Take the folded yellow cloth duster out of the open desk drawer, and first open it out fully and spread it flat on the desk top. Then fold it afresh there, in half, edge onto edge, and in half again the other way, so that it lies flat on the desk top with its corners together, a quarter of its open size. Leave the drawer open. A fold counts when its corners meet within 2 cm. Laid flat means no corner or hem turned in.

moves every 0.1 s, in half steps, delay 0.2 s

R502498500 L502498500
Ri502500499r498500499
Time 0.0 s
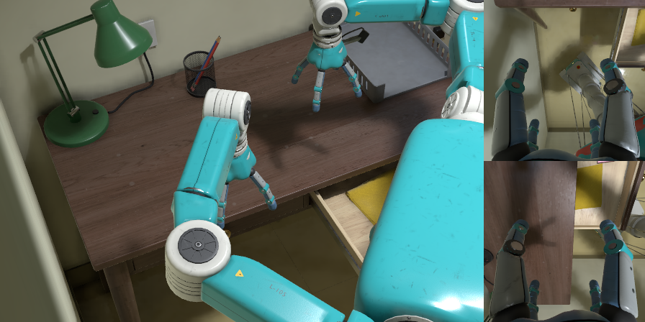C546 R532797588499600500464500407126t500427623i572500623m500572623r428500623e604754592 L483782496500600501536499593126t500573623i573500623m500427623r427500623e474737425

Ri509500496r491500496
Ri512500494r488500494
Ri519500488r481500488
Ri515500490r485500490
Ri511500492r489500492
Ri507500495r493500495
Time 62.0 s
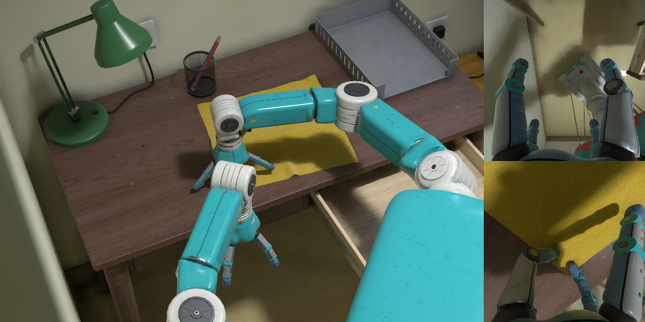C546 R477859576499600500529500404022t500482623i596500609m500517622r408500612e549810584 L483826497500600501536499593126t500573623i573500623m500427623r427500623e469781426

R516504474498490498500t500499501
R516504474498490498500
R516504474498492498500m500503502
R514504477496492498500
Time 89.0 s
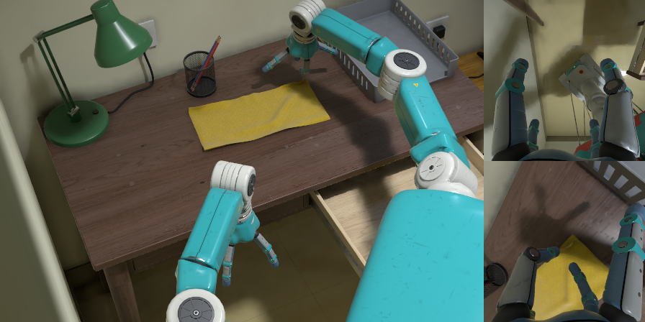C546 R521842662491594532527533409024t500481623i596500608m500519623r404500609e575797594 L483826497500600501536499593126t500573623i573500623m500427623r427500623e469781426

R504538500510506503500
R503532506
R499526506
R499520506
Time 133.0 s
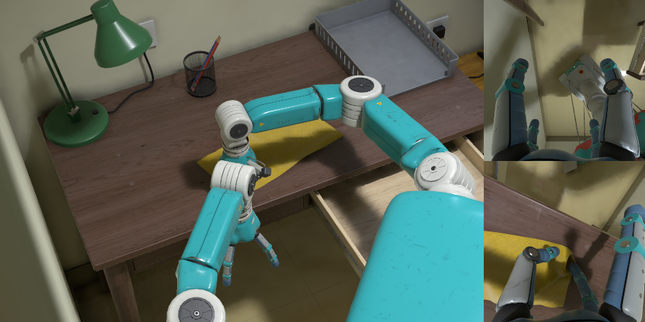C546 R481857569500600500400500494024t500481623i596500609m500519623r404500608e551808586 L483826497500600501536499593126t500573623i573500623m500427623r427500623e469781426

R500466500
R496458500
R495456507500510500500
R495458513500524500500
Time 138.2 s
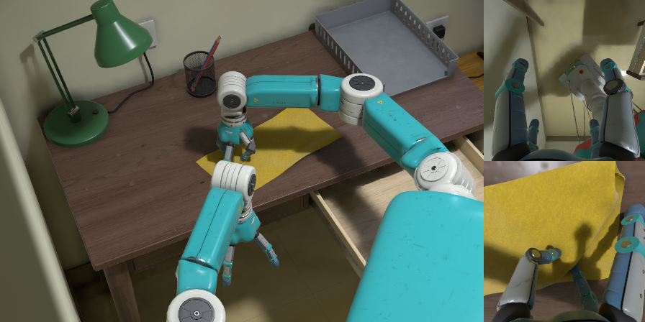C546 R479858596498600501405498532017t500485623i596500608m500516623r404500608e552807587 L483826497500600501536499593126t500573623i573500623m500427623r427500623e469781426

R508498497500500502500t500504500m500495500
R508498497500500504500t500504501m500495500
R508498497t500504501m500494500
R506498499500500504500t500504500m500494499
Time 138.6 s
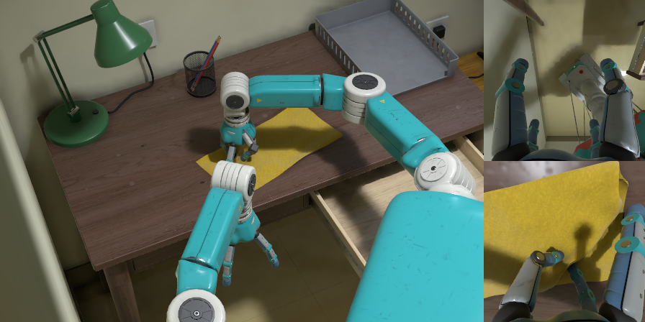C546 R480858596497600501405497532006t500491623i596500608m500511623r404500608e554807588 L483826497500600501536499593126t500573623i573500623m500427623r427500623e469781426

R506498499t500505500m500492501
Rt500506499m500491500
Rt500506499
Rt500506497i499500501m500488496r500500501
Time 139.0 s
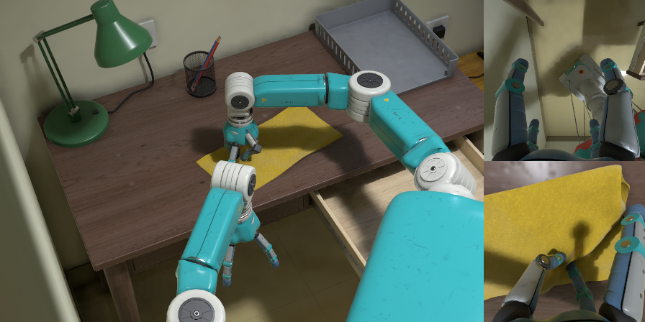C546 R481858595495600502405494532000t500495624i596500608m500508626r404500608e556807589 L483826497500600501536499593126t500573623i573500623m500427623r427500623e469781426

R502504498500500500500t500510494i496500504m500482492r502500502
Rt500512493i495500504m500481491r505500504
Ri495500504r505500504
Ri495500504r505500504
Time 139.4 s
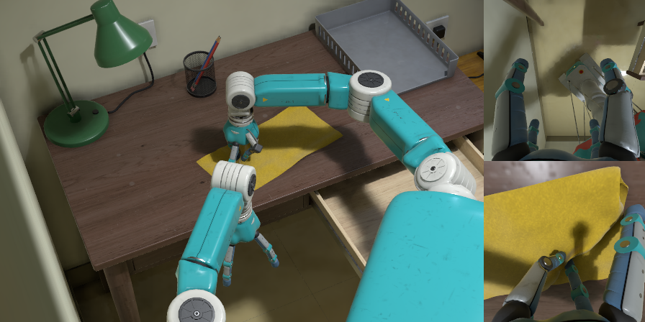C546 R481858595494600502405494532000t500494626i595500609m500506627r404500609e557807589 L483826497500600501536499593126t500573623i573500623m500427623r427500623e469781426

Ri495500504r505500504
R502502500i494500504r505500504
R502494498502500504500i494500504r506500504
R502482496503500508500i495500503r506500504
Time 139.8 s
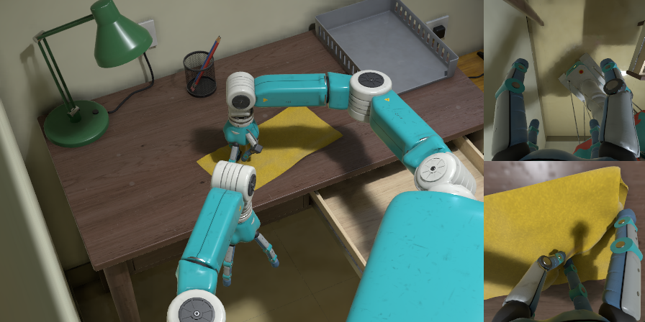C546 R481858595494600502405494532000t500493626i590500614m500505627r410500613e557807589 L483826497500600501536499593126t500573623i573500623m500427623r427500623e469781426

R502470496503500512500i494500503r506500503
R501464494506500516500i495500503r506500503
R503458492506500518500i495500503r506500503
R503454488506500521500i496500502r506500503
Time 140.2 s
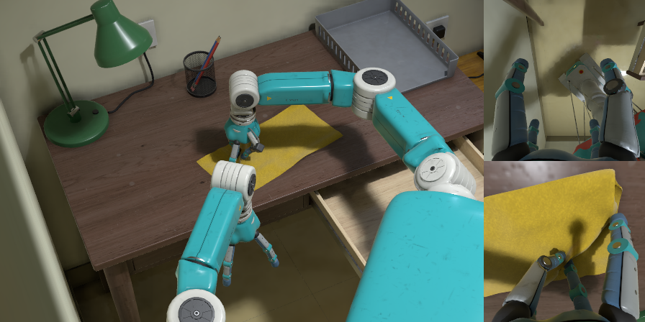C546 R481856595490599503406490532000t500493626i584500618m500505627r416500617e560806590 L483826497500600501536499593126t500573623i573500623m500427623r427500623e469781426

R504454483508500523500i498500501
R506454479508500523500
R508454477506500523500i499500500
R508458479506500521500
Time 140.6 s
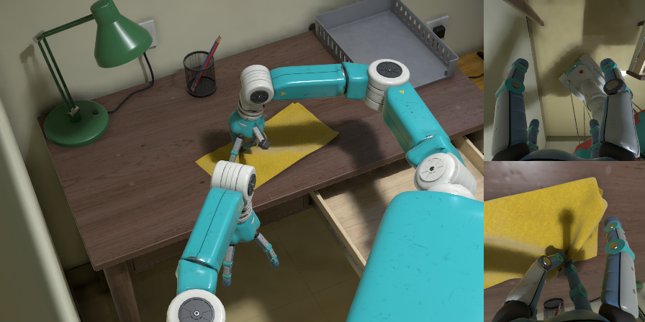C546 R481847593476597508408474531000t500493626i578500621m500505627r423500621e567802592 L483826497500600501536499593126t500573623i573500623m500427623r427500623e469781426

R507472487
R504488496500500504500i499500501
hold
hold
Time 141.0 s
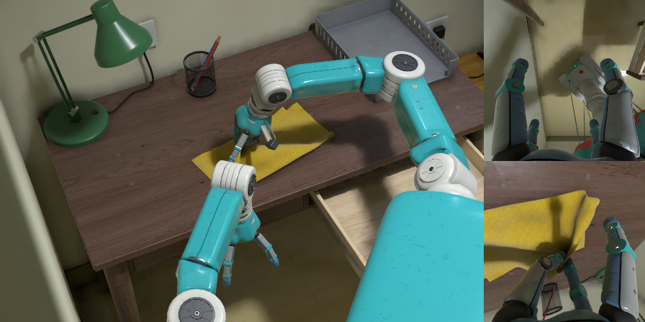C546 R482838588460591513414458529000t500493626i576500621m500505627r424500622e574799594 L483826497500600501536499593126t500573623i573500623m500427623r427500623e469781426

hold
Ri501500499
hold
Ri501500499
Ri499500500
hold
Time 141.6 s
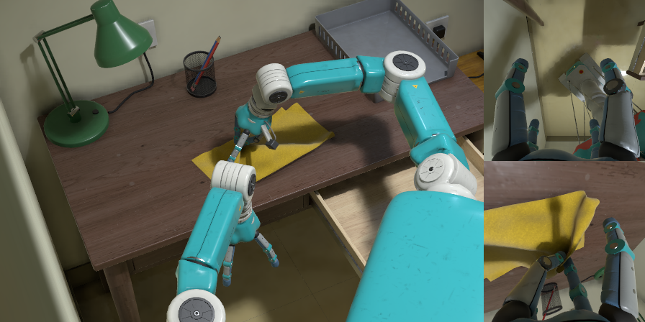C546 R482838588460591513414458529000t500493626i576500622m500505627r424500622e575798594 L483826497500600501536499593126t500573623i573500623m500427623r427500623e469781426

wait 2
R512506499
R524516500
R532522501
R534526501
R532528501
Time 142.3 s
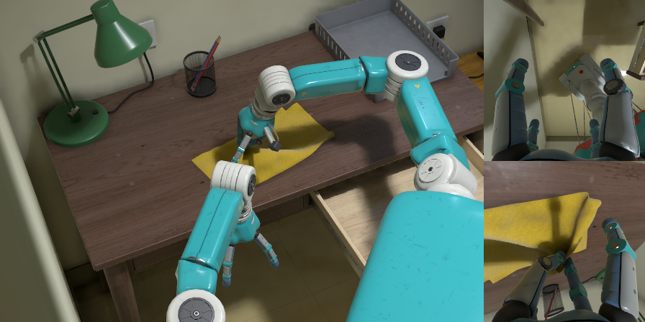C546 R484839588460591513414458529000t500493626i575500622m500505627r424500622e577798594 L483826497500600501536499593126t500573623i573500623m500427623r427500623e469781426

R530530501
R526530501
R522530502
R518528500
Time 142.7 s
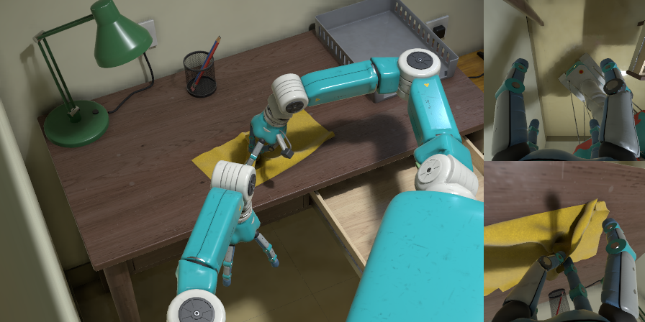C546 R491847589460591513414458529000t500493626i575500622m500505627r424500622e584798595 L483826497500600501536499593126t500573623i573500623m500427623r427500623e469781426

R514522501
R508512501
hold
hold
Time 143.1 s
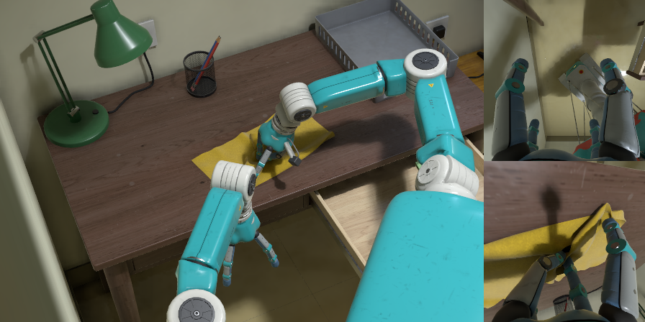C546 R495853589460591513414458529000t500493626i575500622m500505627r424500622e588798595 L483826497500600501536499593126t500573623i573500623m500427623r427500623e469781426

hold
Rt500510494i502500499m500485493r498500499
Rt500501496i509500495m500496496r490500495
Rt500491498i515500492m500509497r486500491
Rt500487499i516500490m500517498r483500489
Rt500487499i513500491m500520497r487500491
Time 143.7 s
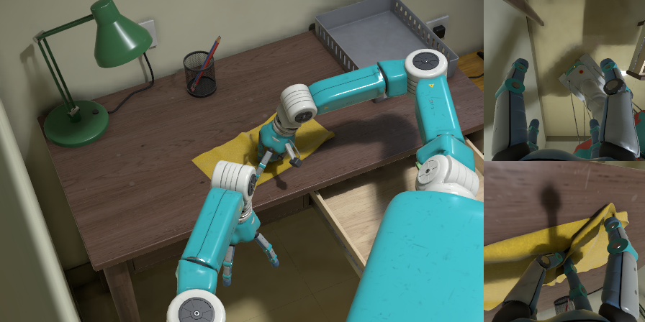C546 R495854589460591513414458529000t500492625i577500621m500505627r422500621e588799595 L483826497500600501536499593126t500573623i573500623m500427623r427500623e469781426

Rt500493499i505500495m500512498
Rt500498500i503500497m500504499r497500497
Ri503500497
Rt500501500
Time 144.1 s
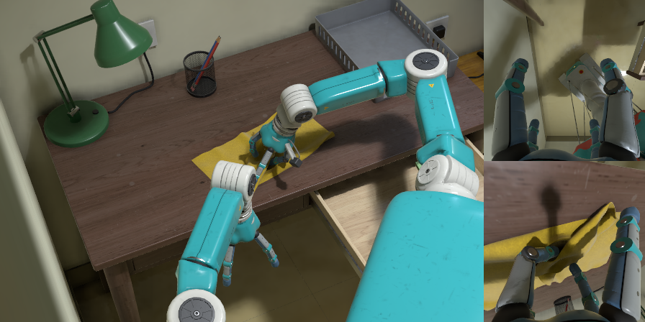C546 R495854589460591513414458529027t500480623i593500611m500521623r404500609e588799595 L483826497500600501536499593126t500573623i573500623m500427623r427500623e469781426

Rr497500497
R502496498r497500497
R502494498
R502488500
R506482499
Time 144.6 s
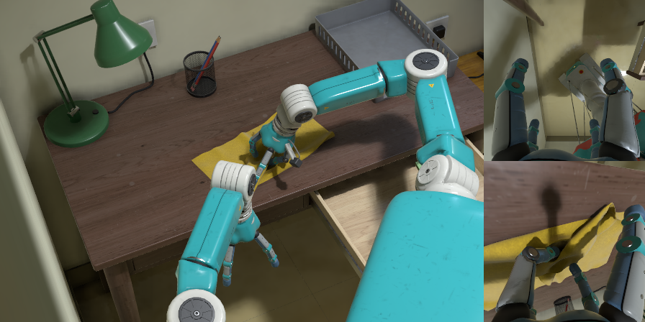C546 R495854589460591513414458529026t500481623i596500609m500520623r407500611e588799595 L483826497500600501536499593126t500573623i573500623m500427623r427500623e469781426

R510474497
R512468495
R506460501500502496500
R499452510497500490500
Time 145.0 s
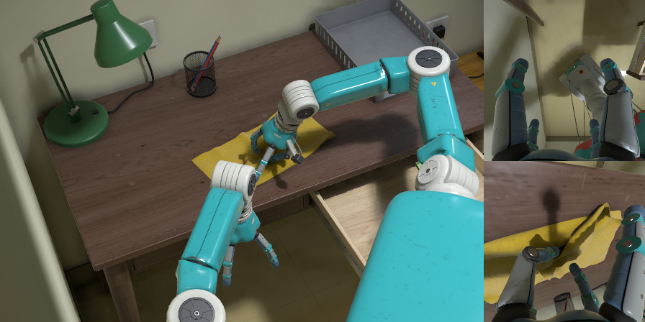C546 R497850589460591513414458529026t500481623i596500609m500520623r407500612e589797594 L483826497500600501536499593126t500573623i573500623m500427623r427500623e469781426

R490448519494500484500
R481446528492500477500
R480456524494500479500
R491478511497500490500
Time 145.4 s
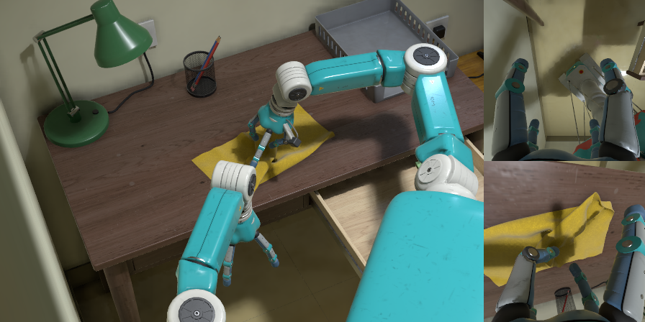C546 R496841591466594511412465530026t500481623i596500609m500520623r407500612e586795594 L483826497500600501536499593126t500573623i573500623m500427623r427500623e469781426

R500494502500500498500
hold
hold
R498500498498512496500t500499500
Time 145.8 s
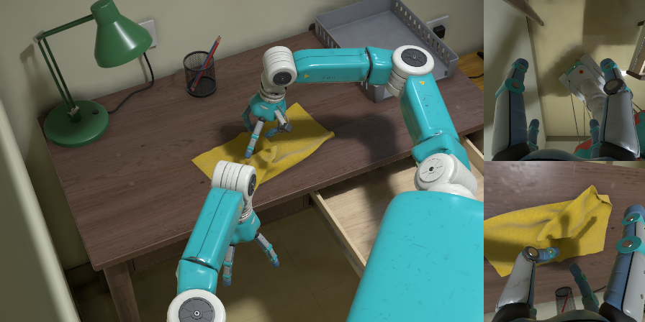C546 R494836594476597508408474531026t500481623i596500609m500520623r407500612e579795594 L483826497500600501536499593126t500573623i573500623m500427623r427500623e469781426

R496504498493526493500
R492504497493530491500
R492504497493530491500
R494506497493530491500
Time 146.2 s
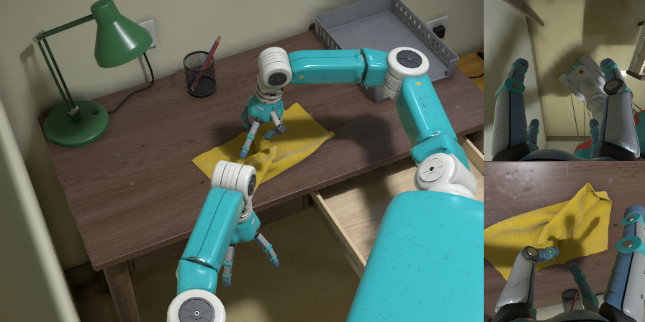C546 R493837594480598507412479543027t500480623i596500609m500520623r407500612e576796594 L483826497500600501536499593126t500573623i573500623m500427623r427500623e469781426

R494506497493530491500
R494506499493530491500
R492506497493530491500
R494506497495530492500
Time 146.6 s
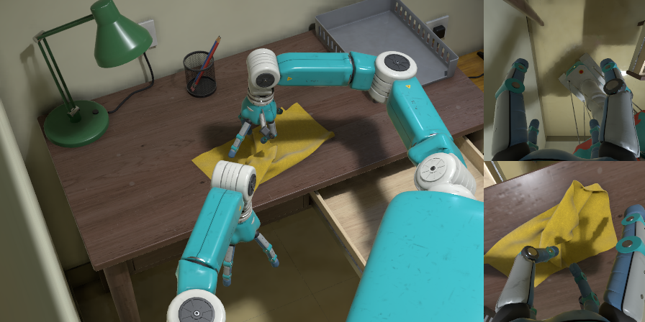C546 R491839594488599506421487560027t500480623i596500609m500520623r407500612e569798593 L483826497500600501536499593126t500573623i573500623m500427623r427500623e469781426

R494506499495530492500
R496508498493528491500
R496512498493526493500
R498526498495516494500
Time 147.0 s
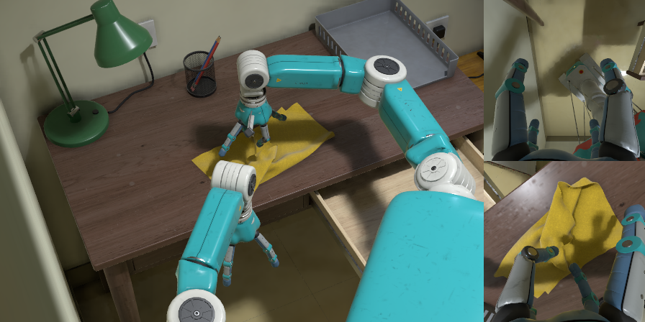C546 R490841593496600503437495577027t500480623i596500609m500520623r407500612e564799591 L483826497500600501536499593126t500573623i573500623m500427623r427500623e469781426

R498540498
R500540498
R500528500
R502514500
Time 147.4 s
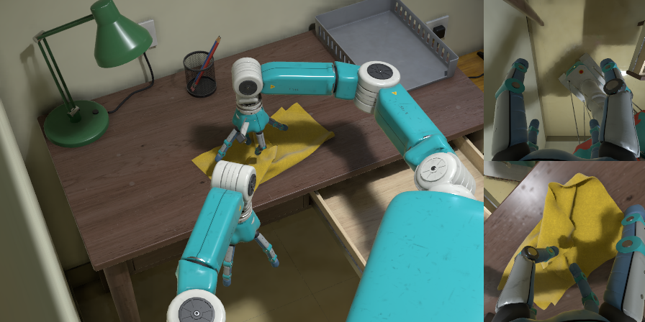C546 R489848593501600499447501585027t500480623i596500609m500520623r407500612e561802590 L483826497500600501536499593126t500573623i573500623m500427623r427500623e469781426

hold
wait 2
R500498500
R500502498502500502500
R500504498
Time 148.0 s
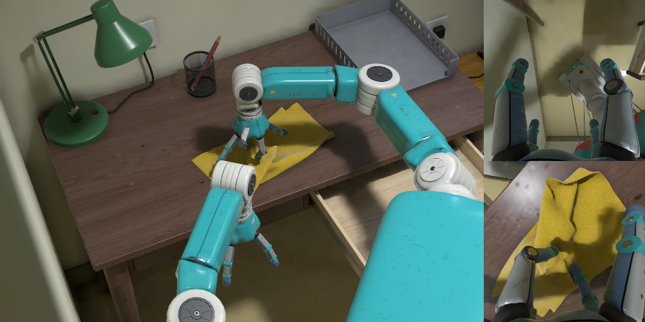C546 R489851593500600499447501585027t500480623i596500609m500520623r407500612e561804591 L483826497500600501536499593126t500573623i573500623m500427623r427500623e469781426

R500504500
R498506500500498500500
R498506498
R500506498
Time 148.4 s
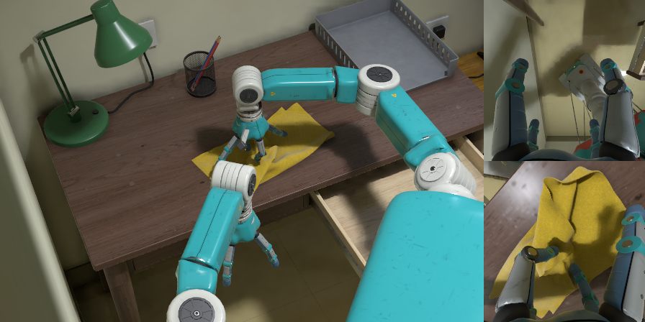C546 R488852593500600500447500585027t500480623i596500609m500520623r407500612e561804591 L483826497500600501536499593126t500573623i573500623m500427623r427500623e469781426

R500506498502500502500
R498506498
R498504498
R500504500500498500500
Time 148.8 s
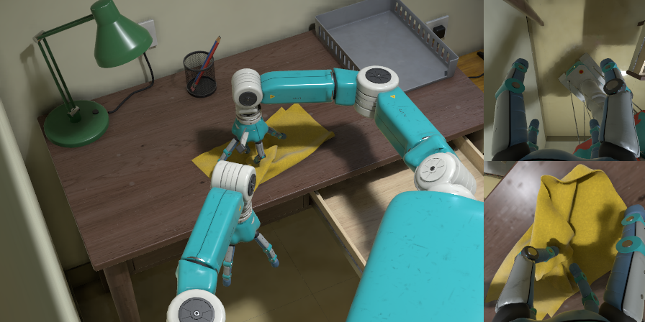C546 R488855593499600501446499584027t500480623i596500609m500520623r407500612e561805590 L483826497500600501536499593126t500573623i573500623m500427623r427500623e469781426

R500506500
R500506498
R500504498502500502500
R502504500
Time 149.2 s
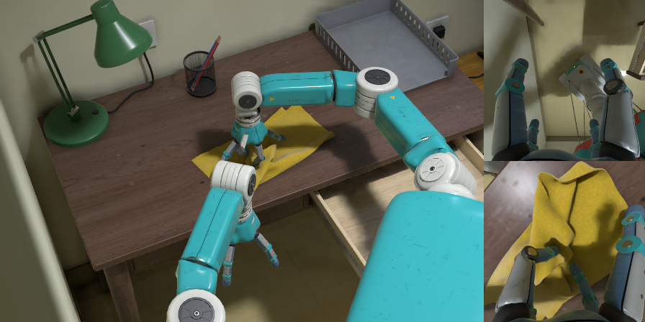C546 R487856593499600501445499584027t500480623i596500609m500520623r407500612e560806590 L483826497500600501536499593126t500573623i573500623m500427623r427500623e469781426

R502506502
R500506500
R500506498
R502496500
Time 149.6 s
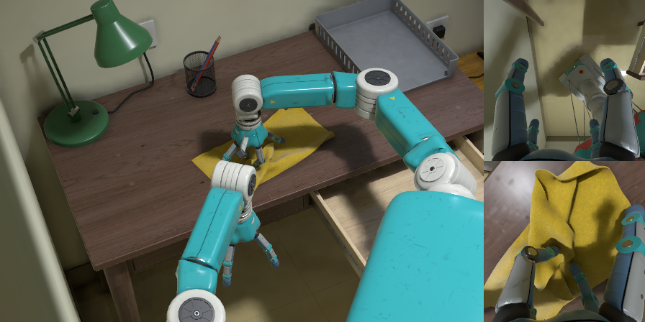C546 R487858593498600502445497584027t500480623i596500609m500520623r407500612e561807590 L483826497500600501536499593126t500573623i573500623m500427623r427500623e469781426

Rt500499501
hold
hold
hold
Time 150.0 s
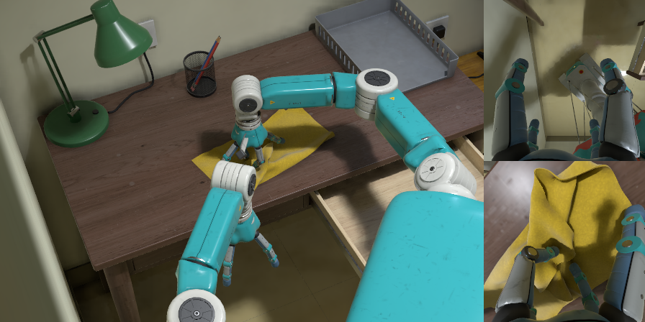C546 R487858593499600502445498584026t500480623i596500609m500520623r407500612e561807590 L483826497500600501536499593126t500573623i573500623m500427623r427500623e469781426

hold
R502498498498500498500t500504501m500495500
R502500498496500498500t500505500
R502500496t500505500m500494500
R504498496t500506500m500494500
R506498495t500505500m500494500
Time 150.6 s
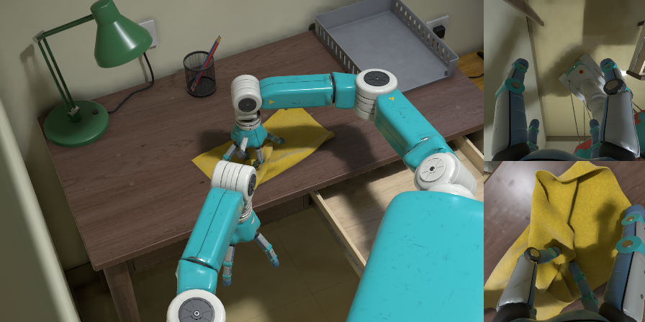C546 R487858592499600500445499584021t500483624i596500609m500517623r407500612e560807590 L483826497500600501536499593126t500573623i573500623m500427623r427500623e469781426

R505498493502500500500t500505500m500494500
R505498493504500502500t500505500m500494500
R505498493507500505500t500505500m500494499
R505496493509500507500t500505500m500493499
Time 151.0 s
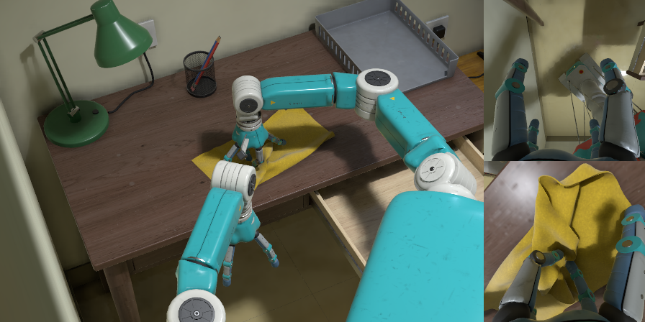C546 R488858591499600500445499584010t500489623i596500609m500512624r407500612e561807590 L483826497500600501536499593126t500573623i573500623m500427623r427500623e469781426

R505498493511500507500t500505500m500492501
R506498495513500507500t500505500m500492502
R505498493511500507500t500506499m500491499
Rt500503498m500492497
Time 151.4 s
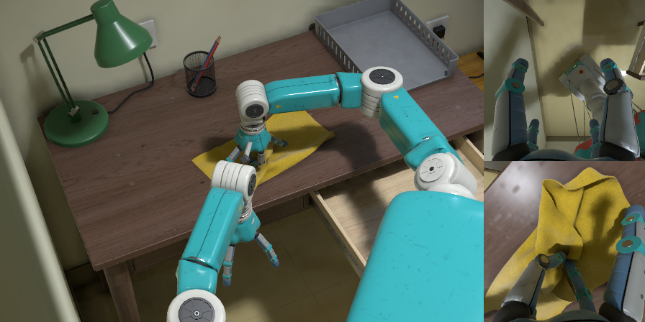C546 R489858590495600507446491583000t500494624i596500609m500507625r407500612e564807591 L483826497500600501536499593126t500573623i573500623m500427623r427500623e469781426

Rt500508496i498500502m500485493r498500498
R502500500500500500500t500510494i495500504m500482491r502500501
Rm500484492r504500503
Ri495500504r504500503
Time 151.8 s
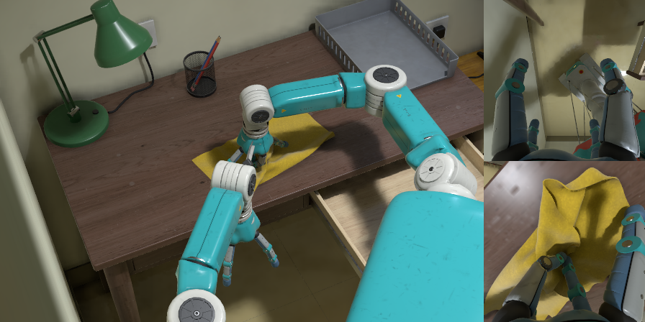C546 R489858590492599512446486583000t500495624i596500609m500503627r407500612e566806592 L483826497500600501536499593126t500573623i573500623m500427623r427500623e469781426

Ri495500504r503500502
Ri495500504
Ri494500504
R500498500i494500504r499500499
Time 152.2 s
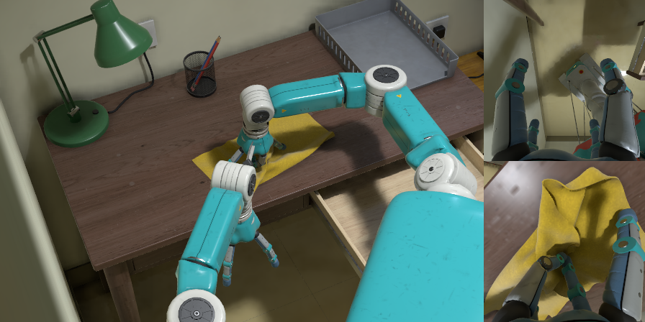C546 R489858589492599512446485583000t500496624i590500614m500503627r415500617e566806592 L483826497500600501536499593126t500573623i573500623m500427623r427500623e469781426

R498492500i494500503
R496486500i494500503
R494480503i494500503
R492476503i494500503
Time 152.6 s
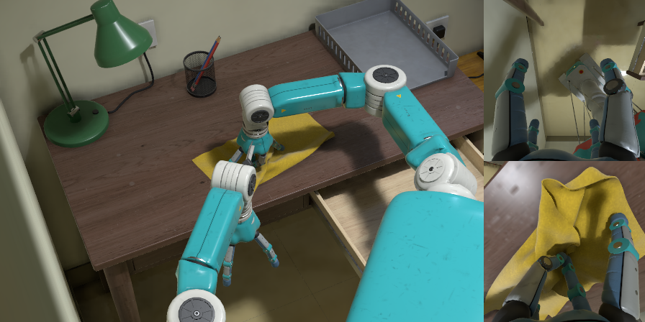C546 R489858590492599512446486583000t500496624i583500618m500503627r418500620e565806592 L483826497500600501536499593126t500573623i573500623m500427623r427500623e469781426

R486476503
R482478504
R476480504
R476482504
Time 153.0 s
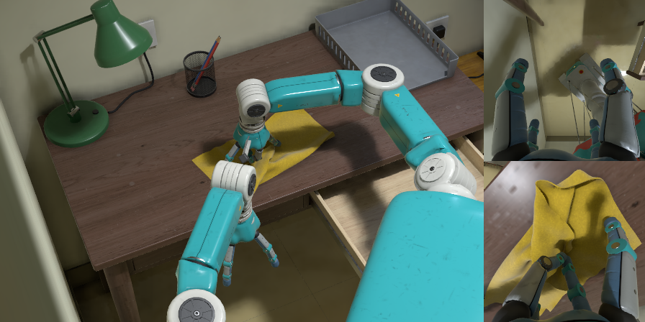C546 R487854590492599512446486583000t500495624i577500621m500503627r419500620e563805591 L483826497500600501536499593126t500573623i573500623m500427623r427500623e469781426

R486488503t500502499i508500496m500500497r492500494
Ri513500492r489500492
Rt500501499i515500491r487500491
R502498500t500501498i512500492m500497496r489500491
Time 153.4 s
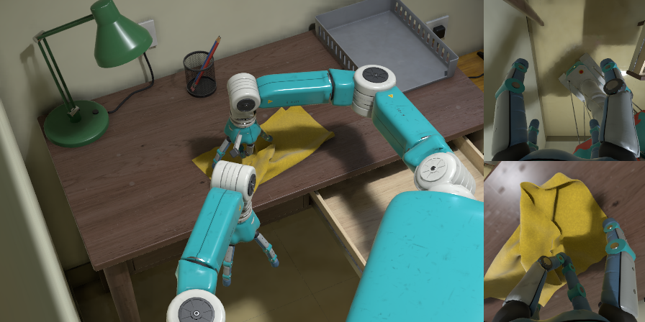C546 R482851591492599512446486583000t500496624i577500621m500504627r419500620e559804590 L483826497500600501536499593126t500573623i573500623m500427623r427500623e469781426

Rt500501498i508500494m500495496
Rt500502499i504500497m500493496
Rt500504498i500500501m500491495r497500497
R502496498500496500500t500503499m500492496
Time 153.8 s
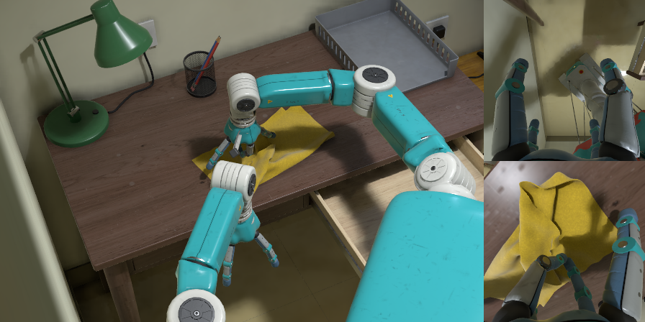C546 R482851591492599512446486583000t500496623i592500612m500507625r410500613e559804590 L483826497500600501536499593126t500573623i573500623m500427623r427500623e469781426

R501498494500484498500t500496500i499500501m500499497
R503498492498472496500t500487501i503500498m500509499r494500495
R503498490495466494500t500484501i503500497m500514499
R503498490497466494500t500486500i504500496
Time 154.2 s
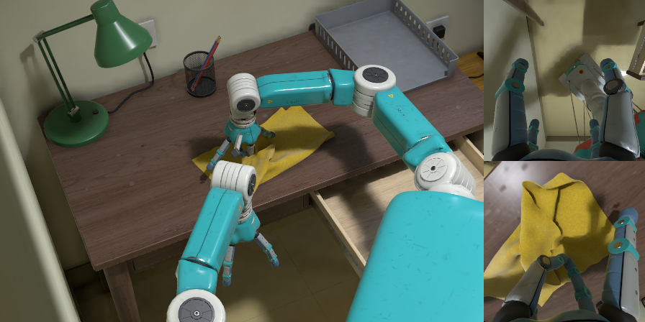C546 R482851591492599511441486580000t500496623i592500613m500507624r410500614e559804590 L483826497500600501536499593126t500573623i573500623m500427623r427500623e469781426

R503500490498468496500t500493500
R503500490496468496500
R503498490495468494500m500501500
R503498490497468494500
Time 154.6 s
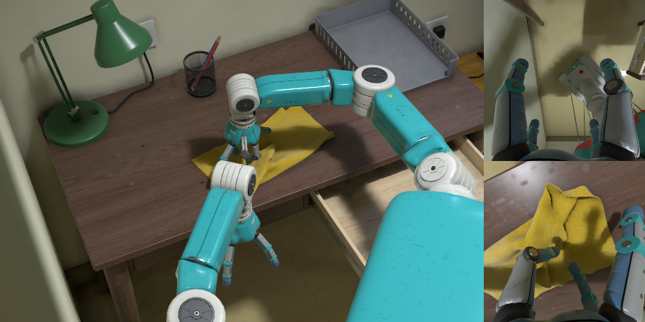C546 R482851589493600507423490563025t500480623i595500609m500519623r404500609e558804590 L483826497500600501536499593126t500573623i573500623m500427623r427500623e469781426

R503500490497468494500t500501500
R503500490498466496500
R503498490498466496500
R503498490495468494500
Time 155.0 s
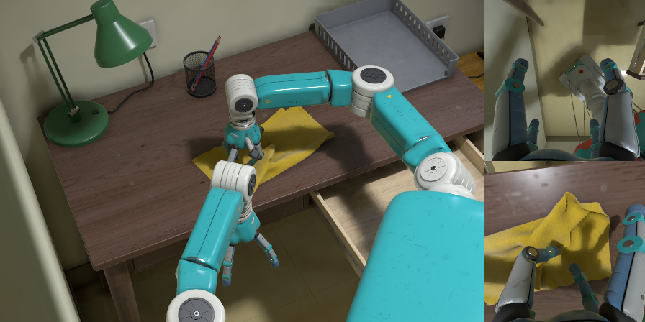C546 R483852587496600503409495542027t500480623i596500608m500520623r404500609e557804589 L483826497500600501536499593126t500573623i573500623m500427623r427500623e469781426

R503498490495468494500
R503498492498472496500
R502498496500484498500
R502498498
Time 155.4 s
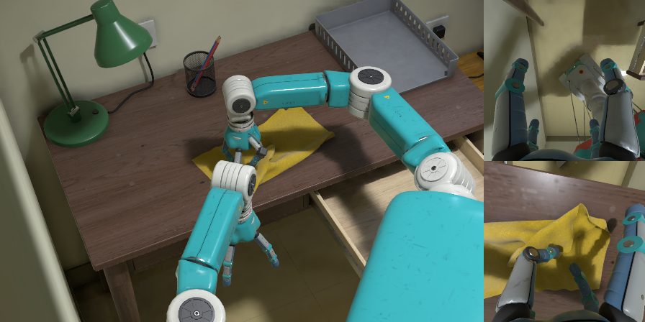C546 R483852584499600500402499518026t500481623i596500608m500520623r404500609e556804589 L483826497500600501536499593126t500573623i573500623m500427623r427500623e469781426

hold
hold
hold
R500500500
R500504498
